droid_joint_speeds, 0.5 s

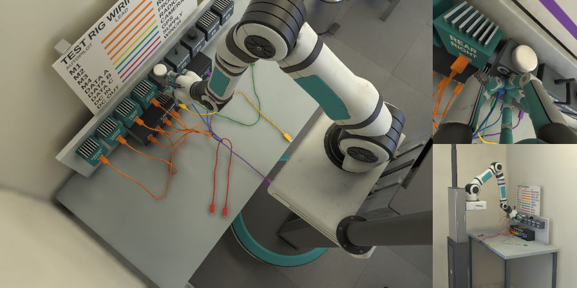R joints -12 46 126 16 -41 107, 621 76 1041, 75 -2 -66, -25 -94 -25, 11, tips 0 -12 142, 9 -3 140, 6 10 141, -5 16 144, -14 -12 143. Torso joints 918. Base. Camera 191 420 2126, 16 -24 -96, -79 -61 2

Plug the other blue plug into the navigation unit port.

[-0.03, -0.04, 0.12, 0.01, -0.08, 0.03, 0.87, 0.000, -0.019, 0.006, 0.021, -0.008, 0.009, 0.013, 0.014, 0.007, -0.014, 0.009, 0.004, -0.017, 0.002, 0.005, 0.000, 0.000, 0.000, 0.000]
